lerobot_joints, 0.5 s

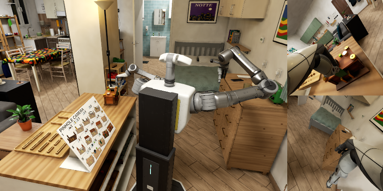R joints 76 71 -31 111 -102 102 -129, 546 -239 327, 0 0 -100, 100 0 0, 104, tips 9 -10 133, 25 112 135, 7 113 135, -11 113 131. L joints 78 3 94 102 -111 -63 34, 364 640 156, -24 14 -96, 48 -84 -25, 0, tips 17 -41 134, 18 -53 135, 7 -49 68, -12 -47 60. Torso joints 697. Base. Camera -930 -368 808, 79 44 -42, 49 -87 0
{"right_j1.pos": 75.9, "right_j2.pos": 71.0, "right_j3.pos": -30.9, "right_j4.pos": 111.2, "right_j5.pos": -102.1, "right_j6.pos": 101.8, "right_j7.pos": -128.5, "right_grip.pos": 100, "right_thumb_x.pos": 8.8, "right_thumb_y.pos": -10.0, "right_thumb_z.pos": 133.1, "right_index_x.pos": 24.9, "right_index_y.pos": 112.2, "right_index_z.pos": 134.9, "right_middle_x.pos": 6.5, "right_middle_y.pos": 112.7, "right_middle_z.pos": 135.3, "right_ring_x.pos": -11.4, "right_ring_y.pos": 113.1, "right_ring_z.pos": 131.3, "left_j1.pos": 78.0, "left_j2.pos": 2.9, "left_j3.pos": 93.7, "left_j4.pos": 101.8, "left_j5.pos": -110.8, "left_j6.pos": -63.4, "left_j7.pos": 34.3, "left_grip.pos": 0, "left_thumb_x.pos": 17.0, "left_thumb_y.pos": -40.9, "left_thumb_z.pos": 133.9, "left_index_x.pos": 18.4, "left_index_y.pos": -53.3, "left_index_z.pos": 135.0, "left_middle_x.pos": 7.0, "left_middle_y.pos": -48.5, "left_middle_z.pos": 67.8, "left_ring_x.pos": -11.5, "left_ring_y.pos": -47.1, "left_ring_z.pos": 60.1, "t1.pos": 696.8, "forward.pos": 0.0, "left.pos": 0.0, "turn_left.pos": 0.0}

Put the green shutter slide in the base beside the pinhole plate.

{"right_j1.pos": 75.9, "right_j2.pos": 71.0, "right_j3.pos": -30.9, "right_j4.pos": 111.2, "right_j5.pos": -102.1, "right_j6.pos": 101.8, "right_j7.pos": -128.5, "right_grip.pos": 100, "right_thumb_x.pos": 8.8, "right_thumb_y.pos": -9.9, "right_thumb_z.pos": 133.1, "right_index_x.pos": 24.9, "right_index_y.pos": 112.2, "right_index_z.pos": 134.9, "right_middle_x.pos": 6.5, "right_middle_y.pos": 112.7, "right_middle_z.pos": 135.4, "right_ring_x.pos": -11.4, "right_ring_y.pos": 113.0, "right_ring_z.pos": 131.4, "left_j1.pos": 78.5, "left_j2.pos": 3.0, "left_j3.pos": 94.0, "left_j4.pos": 102.3, "left_j5.pos": -109.6, "left_j6.pos": -63.4, "left_j7.pos": 34.4, "left_grip.pos": 0, "left_thumb_x.pos": 18.1, "left_thumb_y.pos": -71.3, "left_thumb_z.pos": 119.6, "left_index_x.pos": 25.5, "left_index_y.pos": -20.8, "left_index_z.pos": 116.2, "left_middle_x.pos": 7.0, "left_middle_y.pos": -48.3, "left_middle_z.pos": 67.8, "left_ring_x.pos": -11.6, "left_ring_y.pos": -47.2, "left_ring_z.pos": 60.2, "t1.pos": 696.8, "forward.pos": 0.1, "left.pos": 0.0, "turn_left.pos": 0.0}
